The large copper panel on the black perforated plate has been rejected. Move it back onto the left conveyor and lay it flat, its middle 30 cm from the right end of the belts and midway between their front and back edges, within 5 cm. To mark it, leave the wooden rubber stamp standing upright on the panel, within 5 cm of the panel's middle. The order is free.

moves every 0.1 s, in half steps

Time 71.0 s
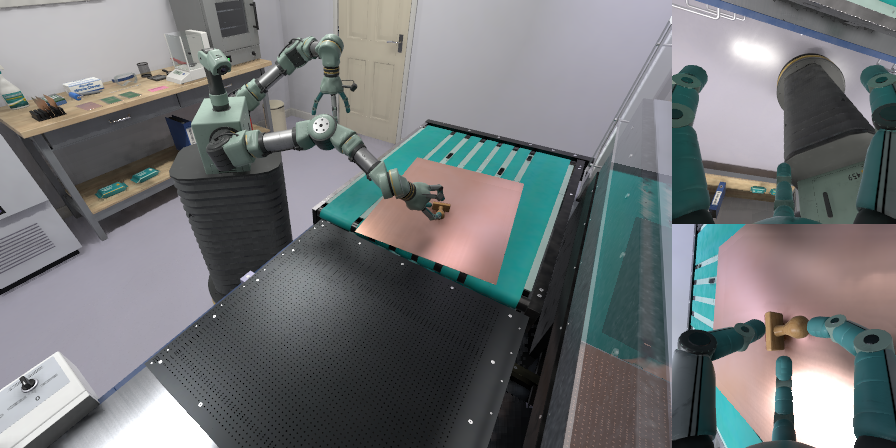C540 R583660463574559532446581477044t500471646i529516646m476514646e488604490 L495618563500600500514500401142t500582647i571459647m429459647e457573621

R522544516498500504500t500507498i490494497m508495497
R519544514498500502500t500499500i498499500m498501500
R517538513m496502501
R513532509
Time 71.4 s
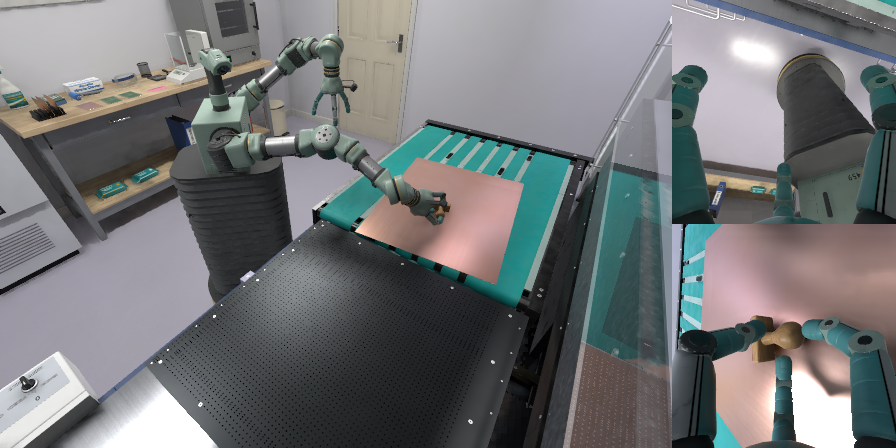C540 R587668465573560532445580476041t500471646i525514646m476514646e490612489 L495618563500600500514500401142t500582647i571459647m429459647e457573621

R509524507
R505518506
hold
hold
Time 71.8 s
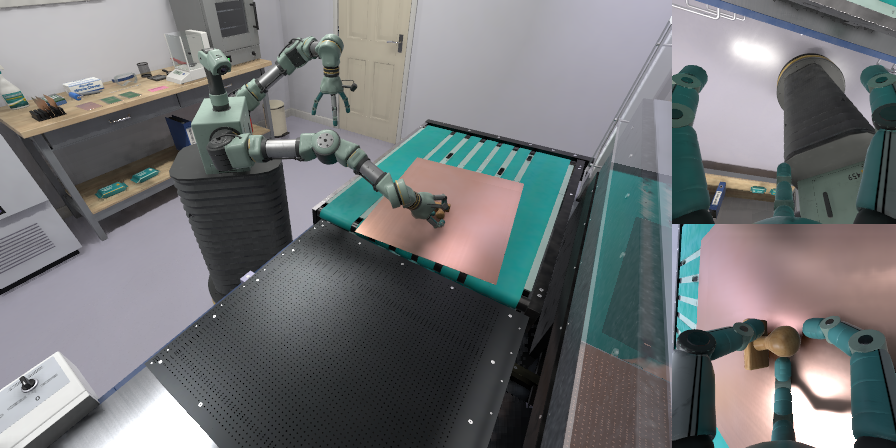C540 R588671465573560532445580476043t500470646i526514646m474513646e490616487 L495618563500600500514500401142t500582647i571459647m429459647e457573621

hold
Rt500503501i497500501m503500501
Rt500504501i497499501m504499501
Rt500505500i496499500
Rt500506500i495499500m505499500
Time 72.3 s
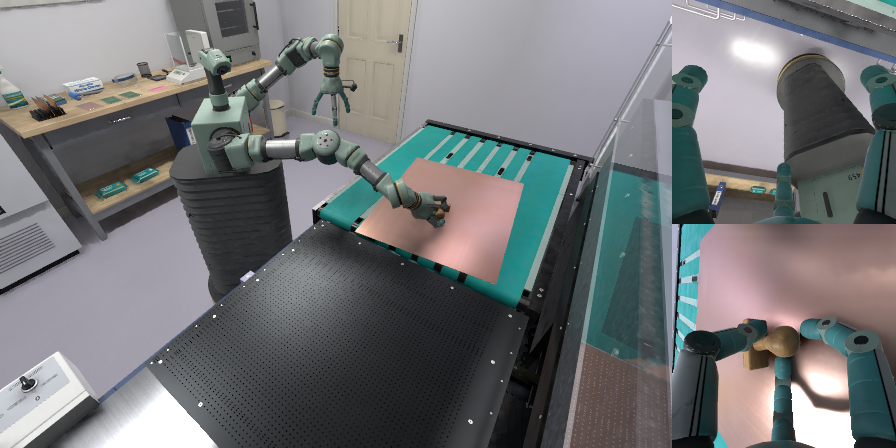C540 R588671465573560532445580476036t500474647i523512646m477512647e490616487 L495618563500600500514500401142t500582647i571459647m429459647e457573621

Rt500506500i495499500m505498500
Rt500505500i496499500m505498500
Rt500506500i496498500m505498500
Rt500501499i496498500m501501499
Rt500504498i497498499m505498498
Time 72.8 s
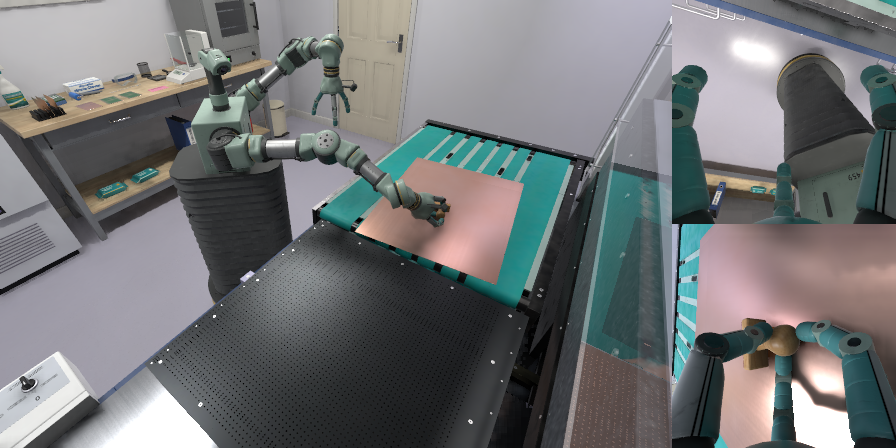C540 R588671465573560532445580476027t500479648i519511647m481511647e490616487 L495618563500600500514500401142t500582647i571459647m429459647e457573621

Rt500510495i490494495m512493494
Rt500513495i487493493m516491493
hold
R496496502t500512495m514492493
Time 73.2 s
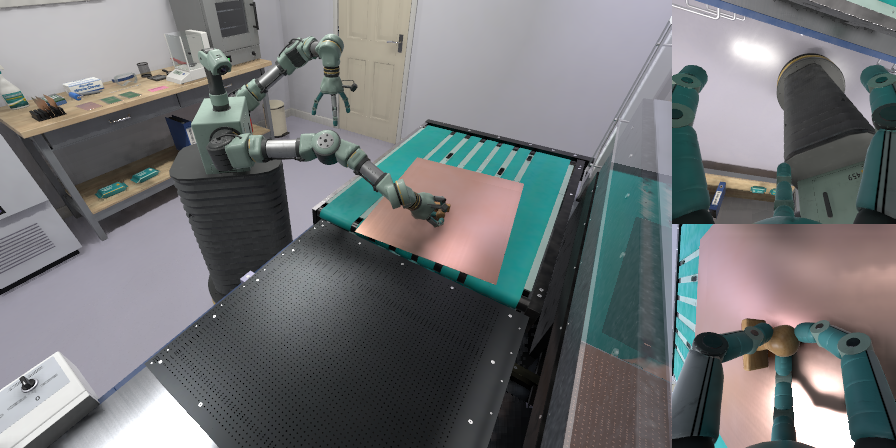C540 R588671465573560532445580476025t500480647i518510646m482510647e490616487 L495618563500600500514500401142t500582647i571459647m429459647e457573621

hold
R496494502
R496478502498500500500
R496460502496498500500
R496452504486496499500
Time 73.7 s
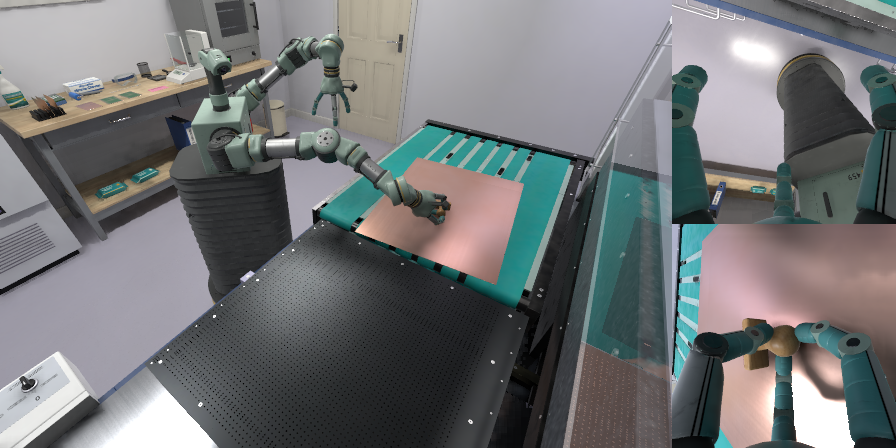C540 R589668465573561531445579474025t500480647i518510646m482510647e490614488 L495618563500600500514500401142t500582647i571459647m429459647e457573621

R496458504476492498500
R496462504466488497500
R496464502462488497500
R497462506460486498500
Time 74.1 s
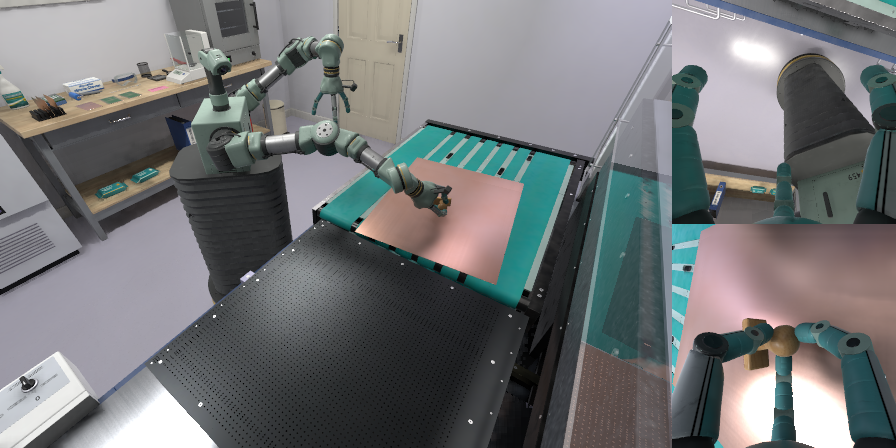C540 R589662465572565524448573455025t500480647i518510646m482510647e490610492 L495618563500600500514500401142t500582647i571459647m429459647e457573621

R497464508460488498500
R499466510460486498500
R501466512460488498500m513490493
R501468516460486498500
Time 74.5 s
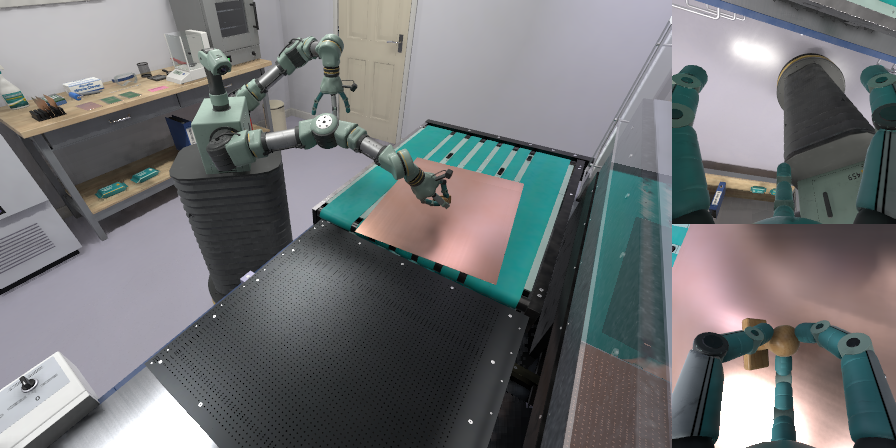C540 R589657467571569513454560435025t500480647i518510646m482510647e489607499 L495618563500600500514500401142t500582647i571459647m429459647e457573621

R504470520460488498500
R504474522460488500500e499498532
R506478526460488498500
R507480530460486498500
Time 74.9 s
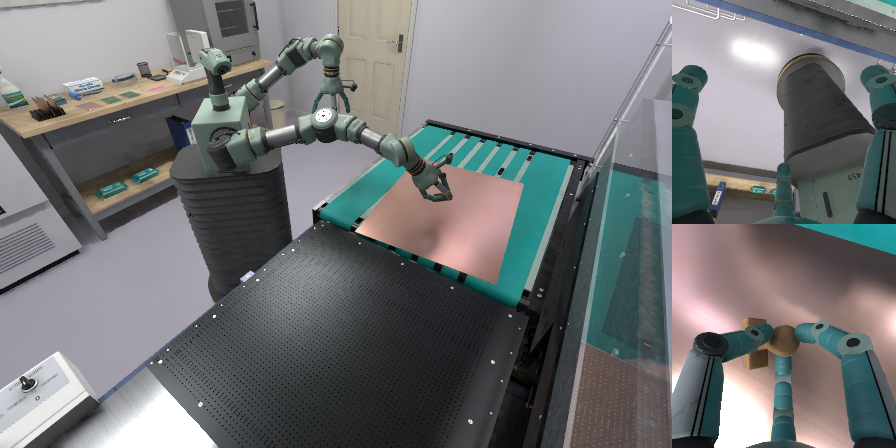C540 R591653470571570501460542419025t500480647i517510646m481510647e489605506 L495618563500600500514500401142t500582647i571459647m429459647e457573621

R507484530460486498500
R509488531460486498500
R509490531460486498500
R509492531460488498500
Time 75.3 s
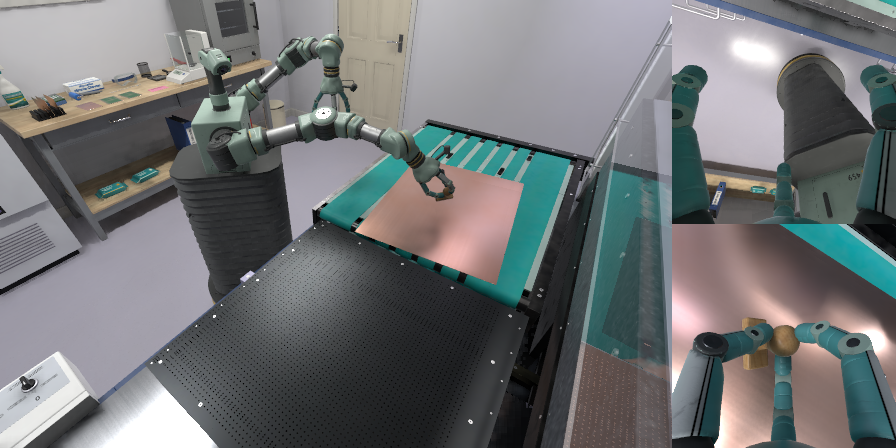C540 R593651475573568491468521408025t500480647i517510646m481510647e488607514 L495618563500600500514500401142t500582647i571459647m429459647e457573621

R509492531460488498500
R509494531460488498500
R509494531460486498500
R509494531460486498500
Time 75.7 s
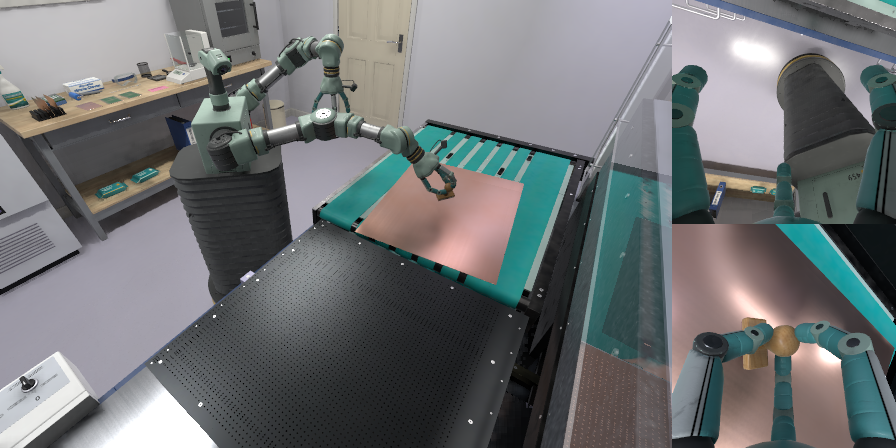C540 R595651480574564480476498403025t500480647i517510646m481509647e487610521 L495618563500600500514500401142t500582647i571459647m429459647e457573621

R509498529460486498500
R509504529460488498500
R506508528462488497500
R506512524464488497500
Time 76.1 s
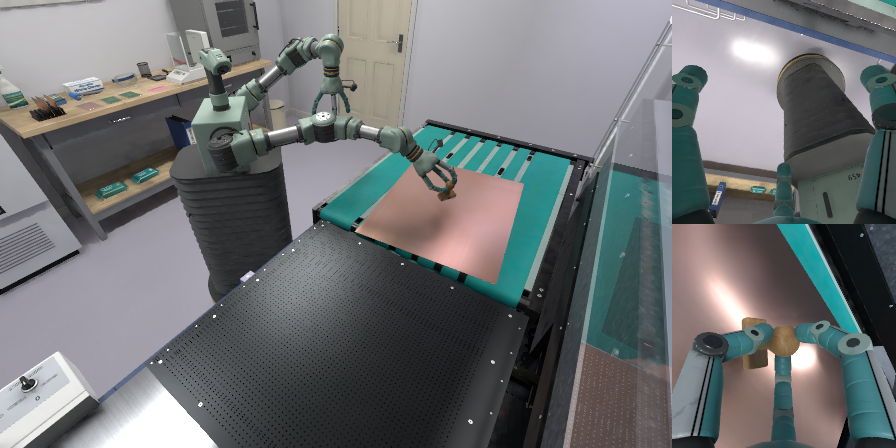C540 R598652485577557471483475405025t500480647i517510646m481509647e486615527 L495618563500600500514500401142t500582647i571459647m429459647e457573621

R504514520468488497500
R501522514476492498500
R499530512484494497500
R499530506492498499500
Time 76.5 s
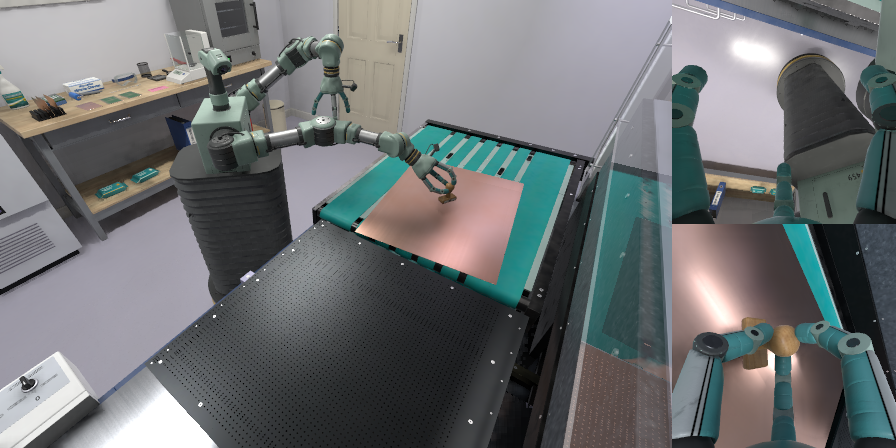C540 R599656487579552467488461409025t500480647i517510646m481509647e485621530 L495618563500600500514500401142t500582647i571459647m429459647e457573621

R496526502
R496514500
hold
hold
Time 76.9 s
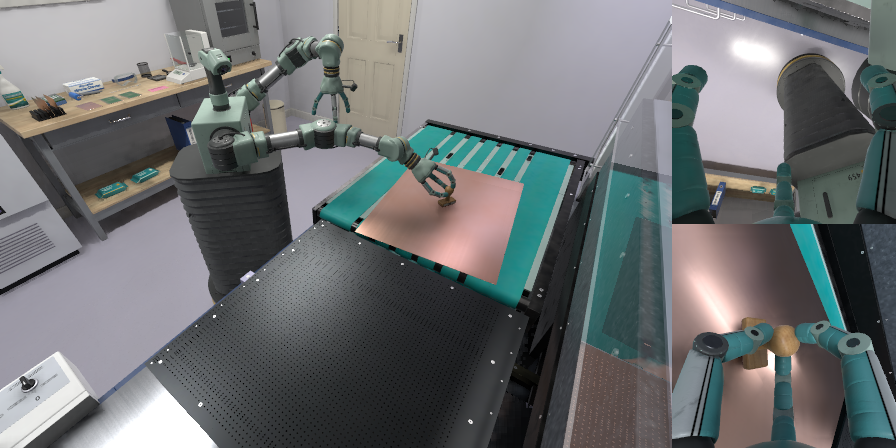C540 R599659487579552467488461409025t500480647i517510646m481509647e486623530 L495618563500600500514500401142t500582647i571459647m429459647e457573621

Ri488492494m514491493
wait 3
R494496499
R492496497
hold
hold
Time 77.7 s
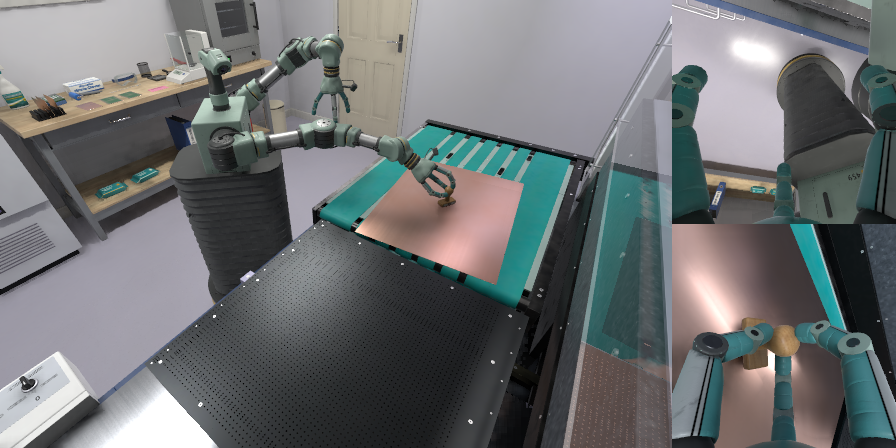C540 R599659487579552467488461409025t500480647i517510646m481509647e485623531 L495618563500600500514500401142t500582647i571459647m429459647e457573621

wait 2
R494500501
R494502501
R494504501
R494504499
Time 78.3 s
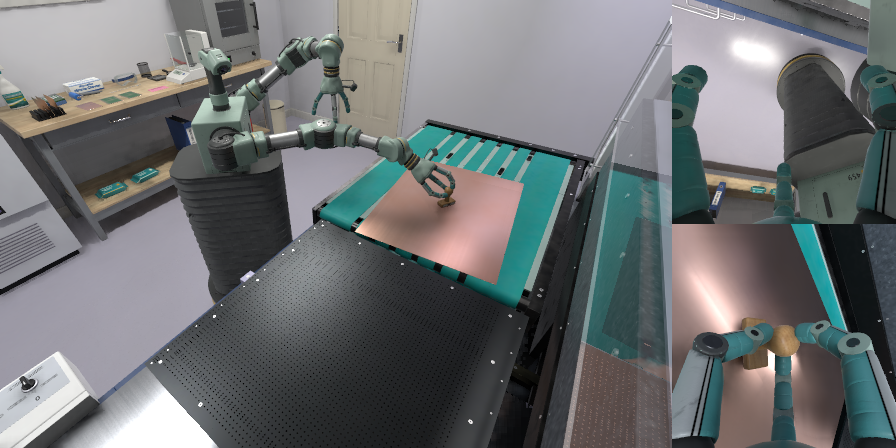C540 R599660487579552467488461409025t500480647i517510646m481509647e485623531 L495618563500600500514500401142t500582647i571459647m429459647e457573621

R494506499
R494506499
R494496499
Rt500512495i486491492m515489492
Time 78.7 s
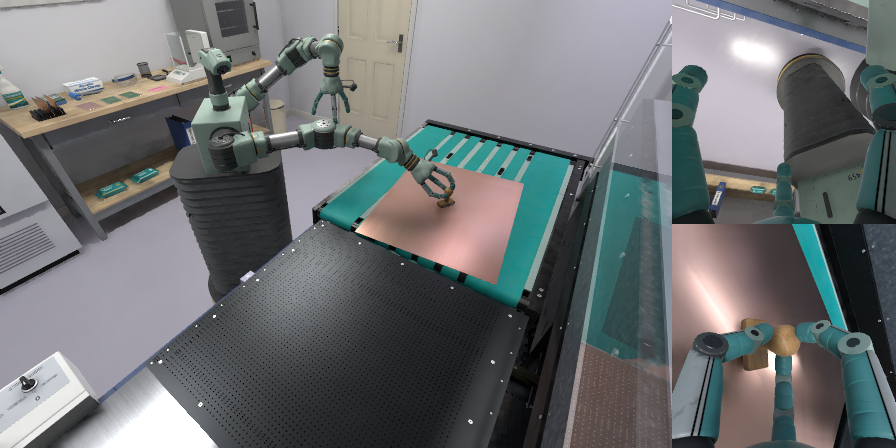C540 R599660487579551467488461409025t500480647i518510646m482510647e485624531 L495618563500600500514500401142t500582647i571459647m429459647e457573621

R496496498
hold
hold
hold
hold
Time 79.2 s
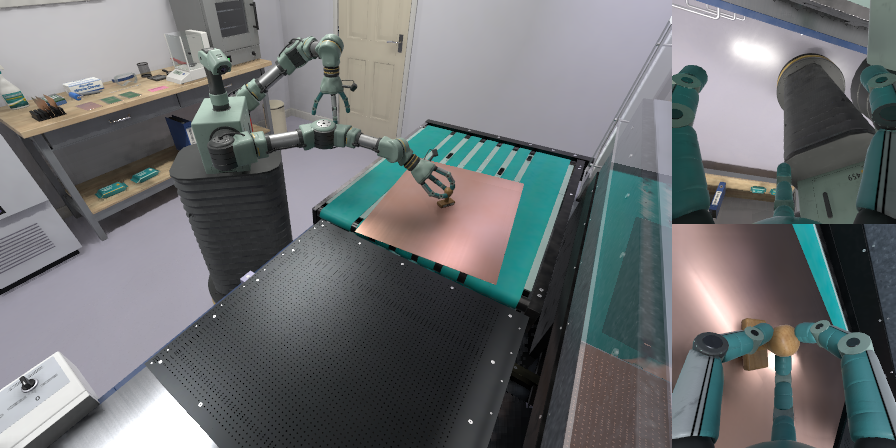C540 R599660487579552467488461409025t500480647i518510646m482510647e485624531 L495618563500600500514500401142t500582647i571459647m429459647e457573621

Rt500511495i488492493m513491493e503514494
Re501528494 Le502504500
Re501544494
Re501550492
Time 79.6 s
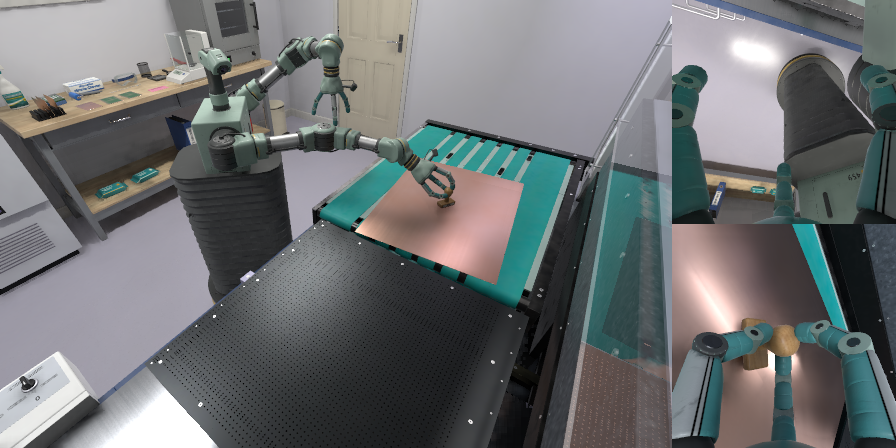C540 R599660487579552467488461409025t500480647i518510646m482509647e485627531 L495618563500600500514500401142t500582647i571459647m429459647e457573621

Re501546490
Re503544486
Re502546482
Rt500512495i487492493m514490492e502548478
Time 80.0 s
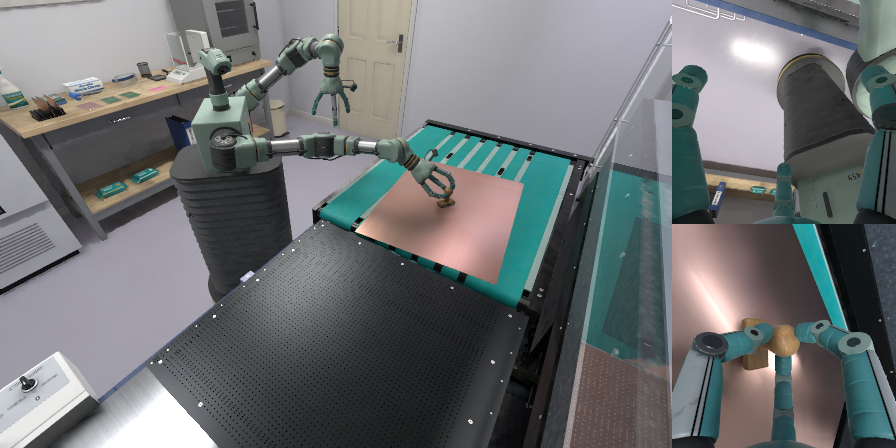C540 R599660487579552467488461409025t500480647i518510646m482509647e485634530 L495618563500600500514500401142t500582647i571459647m429459647e457573621

Re504546474
Rt500511495i488493494m513490493e503544472
Re503540470
Re503540466
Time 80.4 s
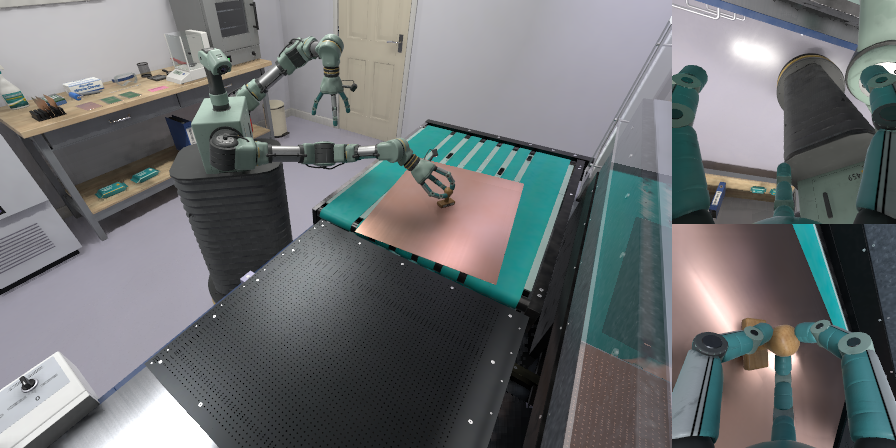C540 R599660487579552467488461409025t500479647i518510646m482509646e485642527 L495618563500600500514500401142t500582647i571459647m429459647e457573621

Re503536464
Re504534459
Rt500512495i487492493e504528459
Re504526455
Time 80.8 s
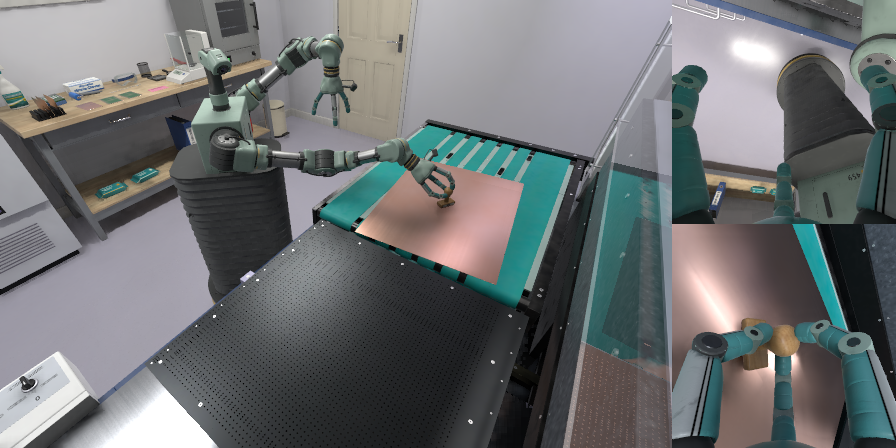C540 R599660487579552467487461409025t500479647i518510646m482509646e485649521 L495618563500600500514500401142t500582647i571459647m429459647e457573621

Ri488493493e504524453
Rt500513495i486492493m515489492e506520451
Rt500511496i488493494m513490494e506516451
Rt500513495i486492493m514489492e504512451
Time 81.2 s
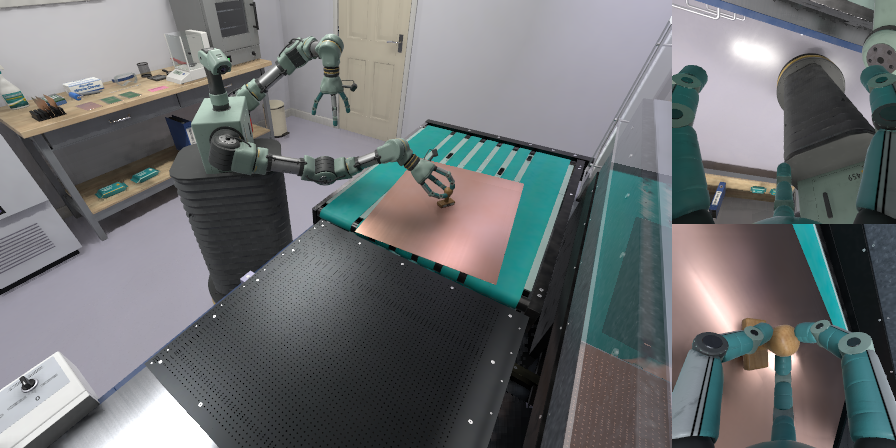C540 R599660487579552467487461409025t500479647i518510646m482509647e486653514 L495618563500600500514500401142t500582647i571459647m429459647e457573621

Rt500512495i488493494m512490493e504508451
Rt500513495i486492493m514489492e506504451
Rt500509496i490494495m510492495e506500455
Rt500502499i498499499m503498499
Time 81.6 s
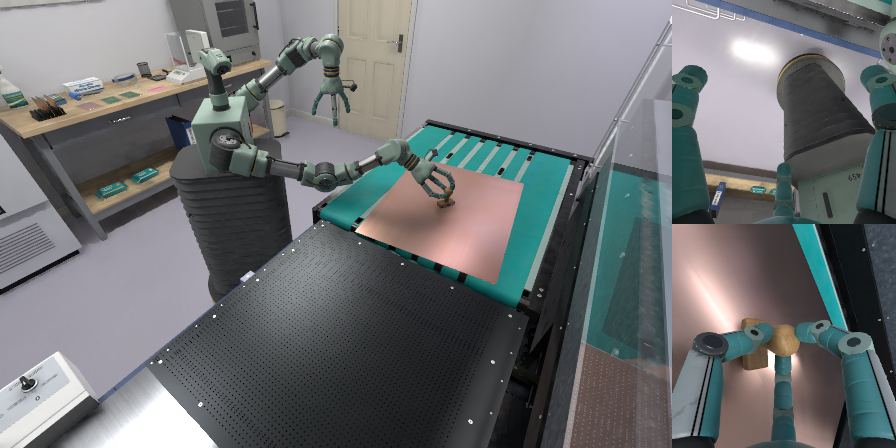C540 R599660487579552467487461409025t500479647i518510646m482509647e486655505 L495618563500600500514500401142t500582647i571459647m429459647e457573621

Rt500499500i501500500m499501500
Rt500498500i502501500m498501500
Rt500497500i503501500m497502500
Rt500494500i504502500m495503500
Rt500487500i513508500m489507500
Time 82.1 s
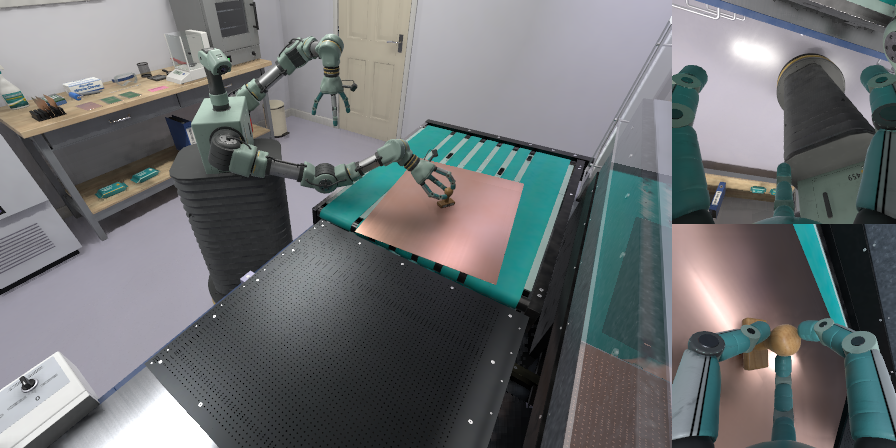C540 R599661487579552467488461409033t500475647i522511646m479511647e486656504 L495618563500600500514500401142t500582647i571459647m429459647e457573621

Rt500480500i518511501m483511500
Rt500483500m484510500
Ri509506500
hold
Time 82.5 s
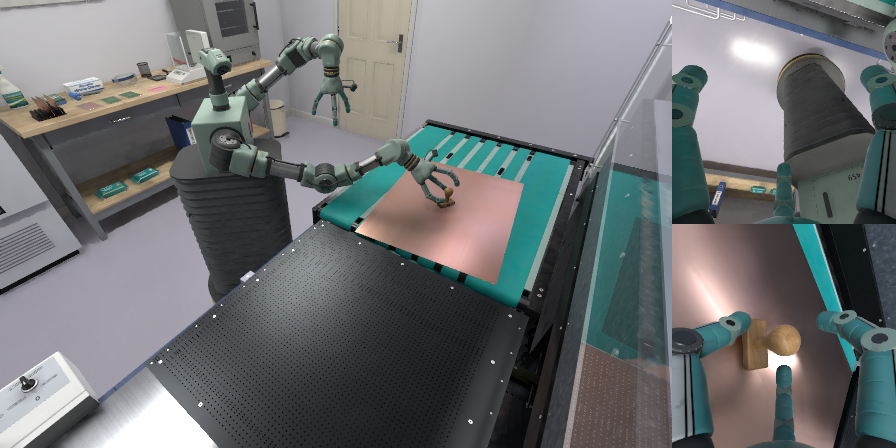C540 R599660487579552467488461409072t500456647i538522647m462522647e486656504 L495618563500600500514500401142t500582647i571459647m429459647e457573621

hold
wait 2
R492492503
R484484505
R471474511
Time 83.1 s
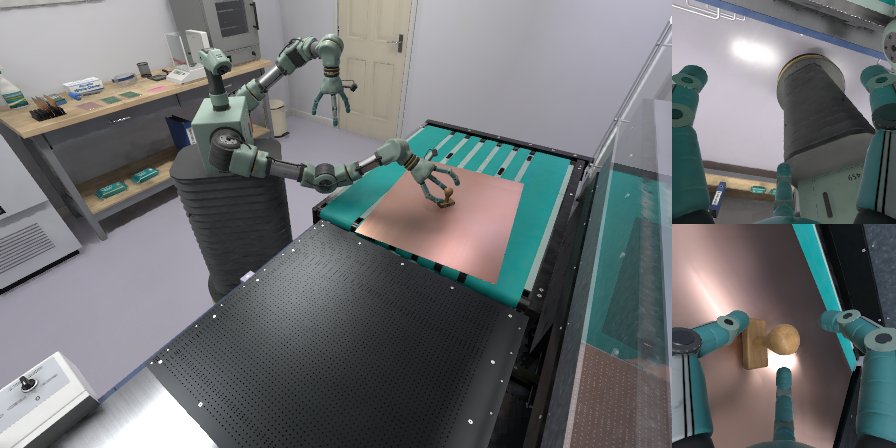C540 R598660487579552467488461409075t500455647i539523647m460523647e486656504 L495618563500600500514500401142t500582647i571459647m429459647e457573621

R455460516
R440448521
R424432521
R409422518
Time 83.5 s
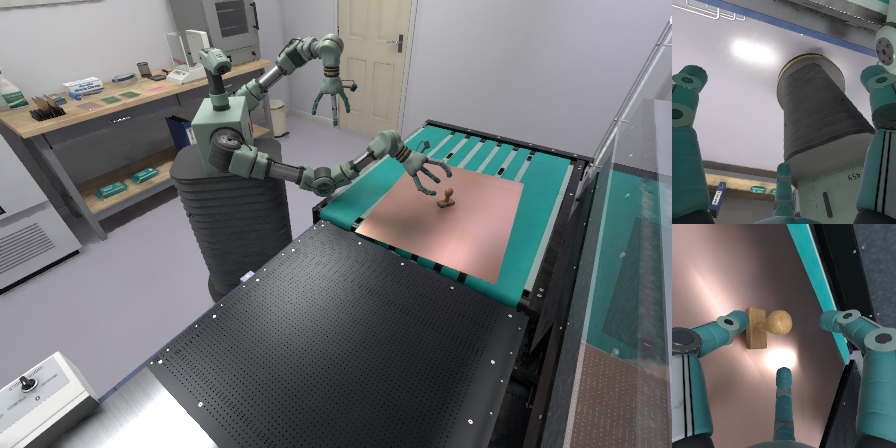C540 R589652490579551467488461409075t500455647i539523647m460523647e484661505 L495618563500600500514500401142t500582647i571459647m429459647e457573621

R402418507e496512482
R404420501e501502470
R413430494
R425440495500500502500
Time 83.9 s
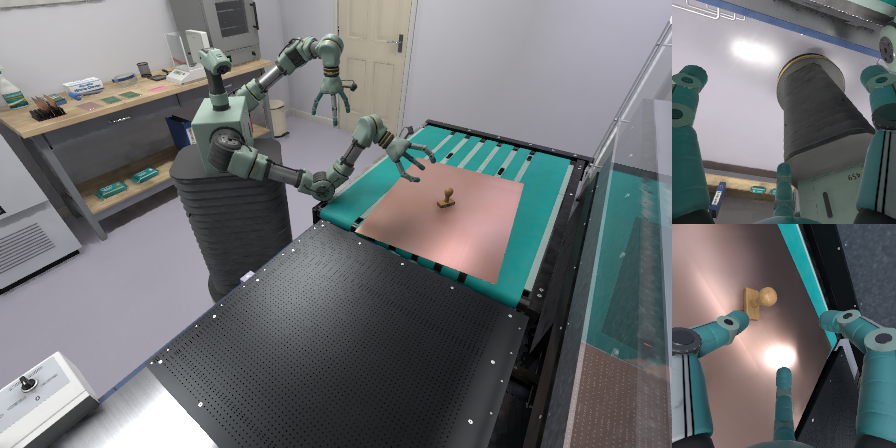C540 R573639491580551467488461409075t500455647i539523647m460523647e483663501 L495618563500600500514500401142t500582647i571459647m429459647e457573621

R442454497
R458464498
R476478500
R488488499
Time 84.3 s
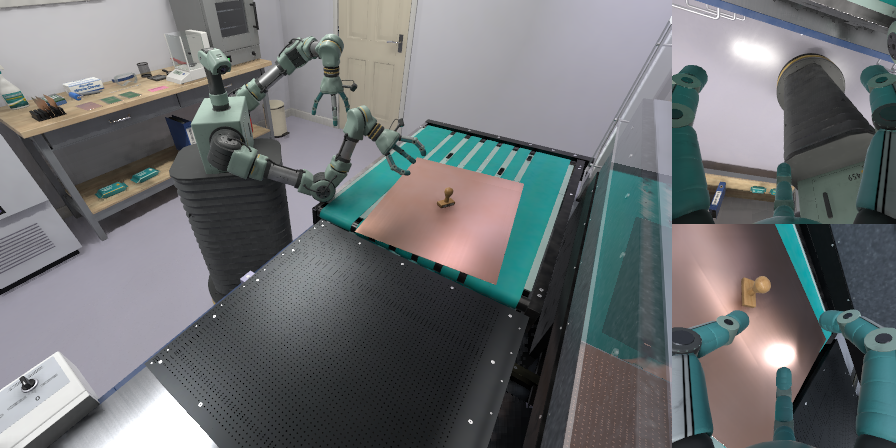C540 R565632491579552468488461409075t500455647i539523647m460523647e484662499 L495618563500600500514500401142t500582647i571459647m429459647e457573621

hold
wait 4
R498496502
hold
hold
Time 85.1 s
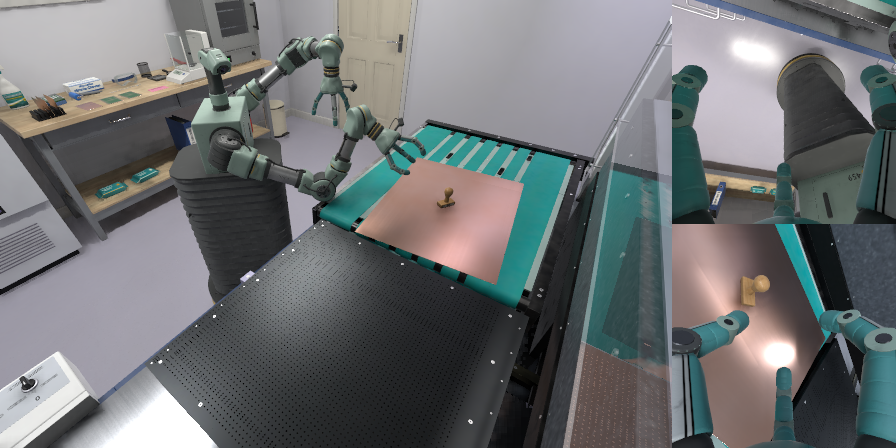C540 R565632491579552467488461409075t500455647i539523647m460523647e484661499 L495618563500600500514500401142t500582647i571459647m429459647e457573621

hold
hold
R496490500e500492502 L496492502e502496498
R496474500e500478502 L496478502e502482498
R496456500e502460502 L496458502e502464496
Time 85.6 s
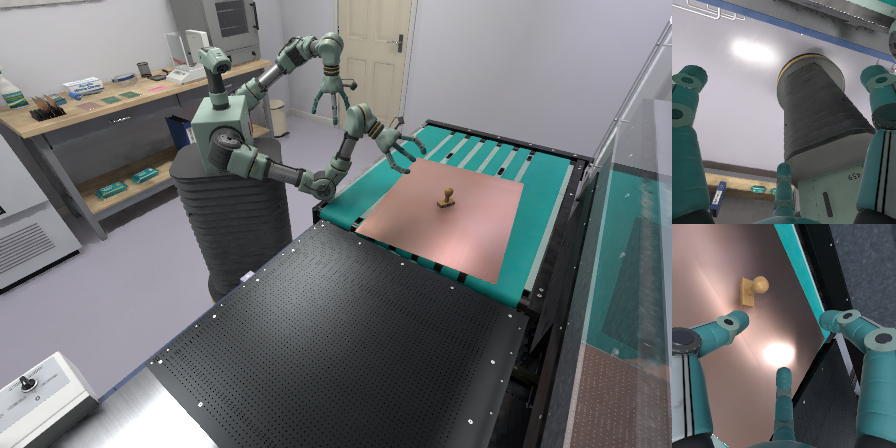C540 R565630491579552467488461409075t500455647i539523647m460523647e484660499 L495616563500600500514500401142t500582647i571459647m429459647e457572621

R496440500e502446502 L496442500e501452494
R496436500e502440502 L496436500e501448494
R496438500e502442502 L498440500e501448494
R496450502e498452502 L498452502e506454497
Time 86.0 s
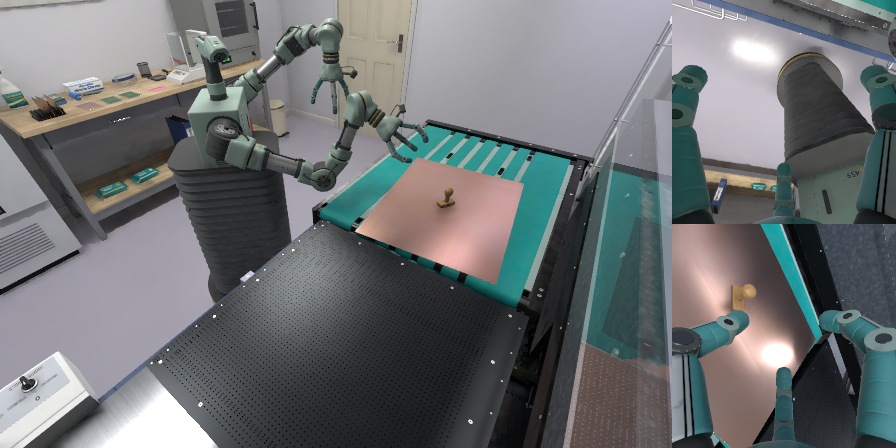C540 R565619491579552467488461409075t500455647i539523647m460523647e485650499 L495605563500600500514500401142t500582647i571459647m429459647e457562621

R496470502e496470502 L498470502e508470501
Le508488501
hold
hold
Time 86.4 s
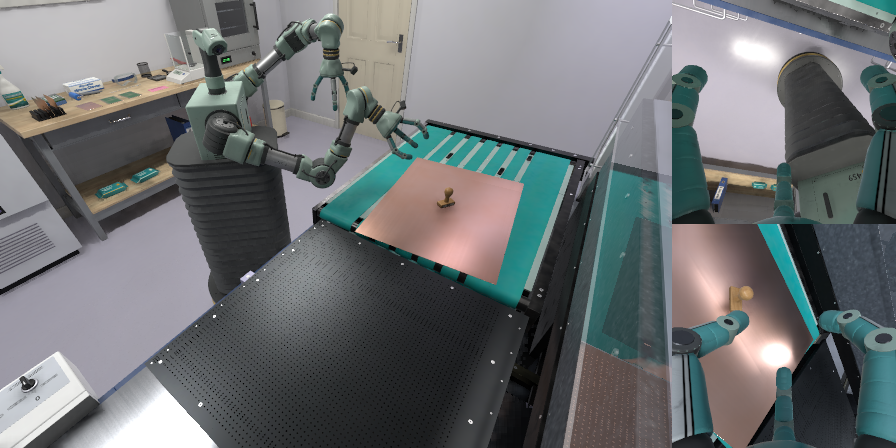C540 R565618491579552467488461409075t500455647i539523647m460523647e484647498 L495603563500600500514500401142t500582647i571459647m429459647e458558621

hold
L496496500
hold
hold
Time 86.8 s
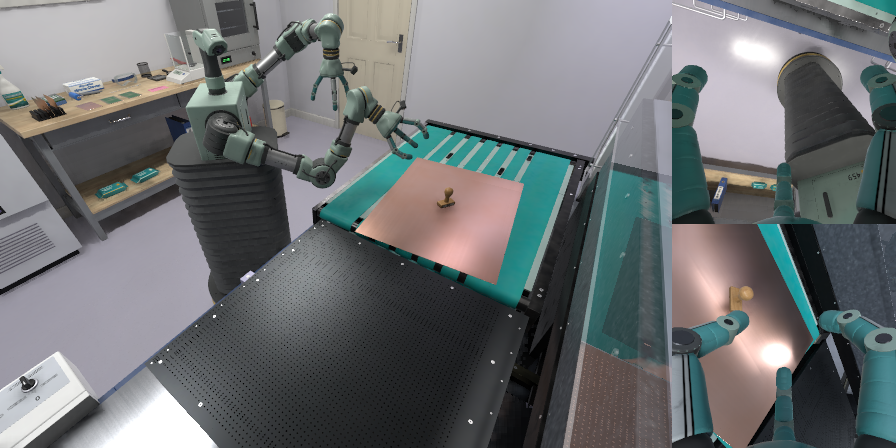C540 R565617491579552467488461409075t500455647i539523647m460523647e484647499 L495603563500600500514500401142t500582647i571459647m429459647e457558621

hold
hold
hold
hold
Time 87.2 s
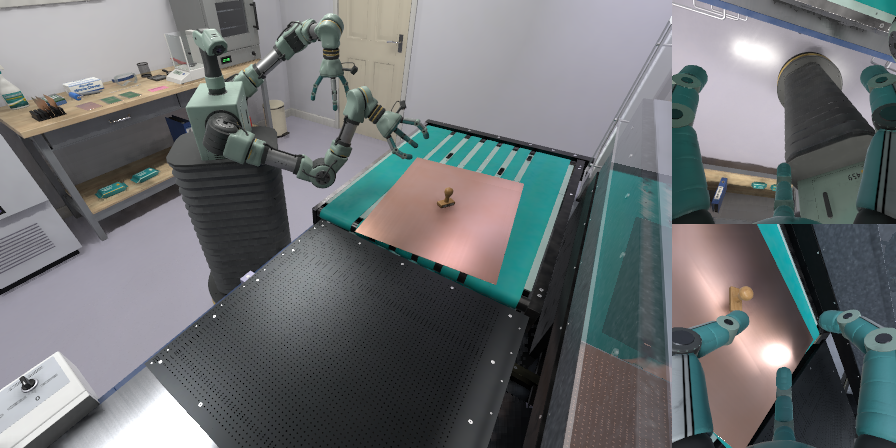C540 R565617491579552467488461409075t500455647i539523647m460523647e484647498 L495603563500600500514500401142t500582647i571459647m429459647e457558621

done
